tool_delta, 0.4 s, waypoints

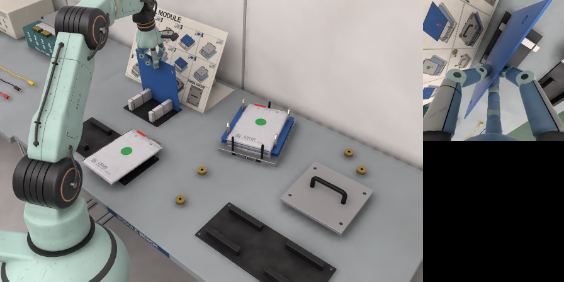R -217 814 1333, 7 99 7, -66 10 -75, 0, tips 0 -10 146, 5 3 146, -5 4 146. Base. Camera 991, -2 66 75, 100 2 0

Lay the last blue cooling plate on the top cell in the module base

R505496451500500504526t500523485i473484475m527484476 B500500500
